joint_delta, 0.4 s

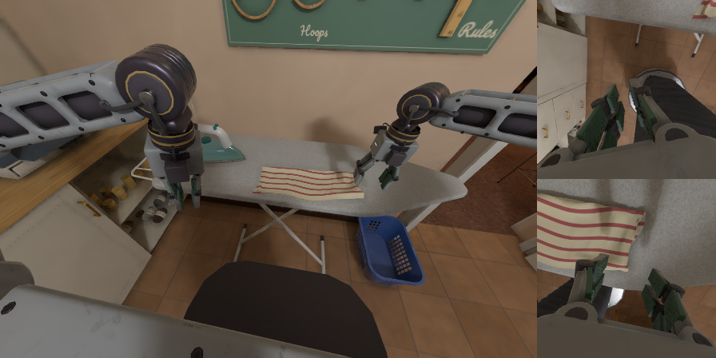R joints 119 54 -116 108 -73 80 -129, 535 -229 958, 1 6 -100, -4 -100 -6, 67. L joints 107 66 -81 140 -68 110 -76, 319 231 1043, -2 18 -98, 45 -88 -17, 20. Torso joints 256. Camera 102 14 1346, 69 12 -71, 17 -99 0

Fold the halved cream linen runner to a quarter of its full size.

R447446476441485443487500 L501500501501501500501500
